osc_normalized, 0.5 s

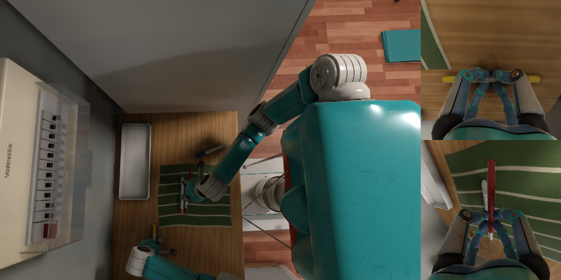R 418 -33 49, 42 5 -90, -57 79 -23, 13, tips 0 -13 122, 14 0 121, 0 13 121, -13 0 121. L 557 166 12, 0 0 -100, -69 72 0, 13, tips 0 13 122, 13 0 121, 0 -13 121, -13 0 121. Base. Camera 337 -31 1111, -1 -18 -98, -100 5 0

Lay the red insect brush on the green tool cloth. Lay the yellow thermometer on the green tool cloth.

[0.054, 0.084, -0.179, -0.022, -0.024, 0.096, 1.00, 0.000, -0.040, 0.028, 0.061, -0.003, 0.047, 0.003, 0.060, 0.044, -0.060, -0.003, 0.044, 0.000, 0.000, 0.000, 0.000, 0.000, 0.000, 1.00, 0.000, -0.004, -0.008, 0.000, 0.000, 0.000, 0.000, 0.000, 0.000, 0.000, 0.000, 0.000, 0.000, 0.000, 0.000]
